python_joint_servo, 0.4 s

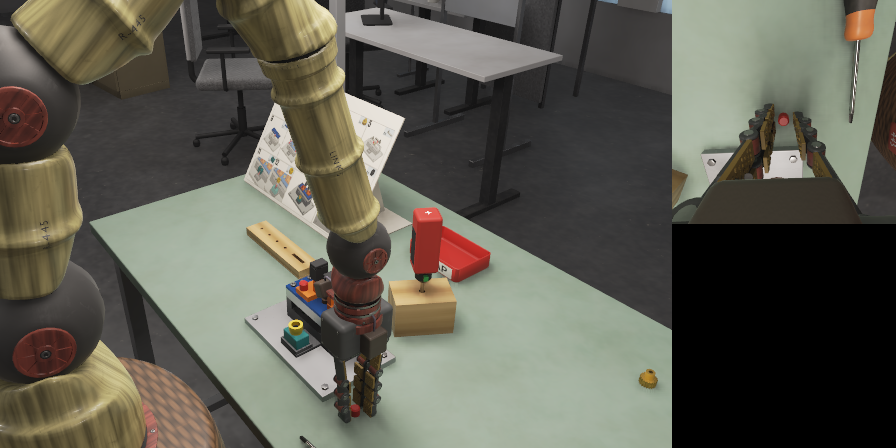R joints 15 7 39 117 0 17 83, 395 -95 21, -1 0 -100, -99 13 1, 25. Torso joints 255. Camera -100 -562 735, 60 61 -51, 71 -70 0
arm.servo_j([0.257, 0.120, 0.685, 2.042, -0.005, 0.300, 1.451])
arm.gripper.move(0.025)
torso.move(0.255)

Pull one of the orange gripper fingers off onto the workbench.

arm.servo_j([0.258, 0.111, 0.680, 2.047, -0.005, 0.310, 1.450])
arm.gripper.move(0.029)
